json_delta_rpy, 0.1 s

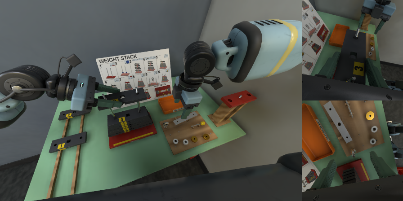R 439 -160 183, 0 0 -100, -100 -3 0, 74. L 458 80 257, 16 -83 -53, -98 -19 0, 56. Base. Head -7 49. Camera 202 -9 517, 66 -8 -75, -12 -99 0

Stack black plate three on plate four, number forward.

{"left": {"position": {"x": -0.1, "y": -1.0, "z": -19.7}, "grip": 0.42}}
